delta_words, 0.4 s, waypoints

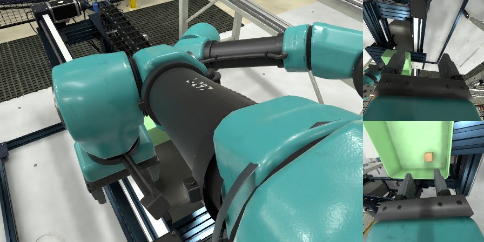R -15 548 614, -31 95 7, 82 23 53, 44. L -88 393 249, 1 100 9, -90 5 -44, 76. Camera 695, 0 72 69, 100 0 0

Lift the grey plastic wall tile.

R right 36 up 30 near 6 tipnear 17 ccw 5 tipleft 19 L left 52 down 44 away 79 tipaway 11 cw 23 tipleft 6
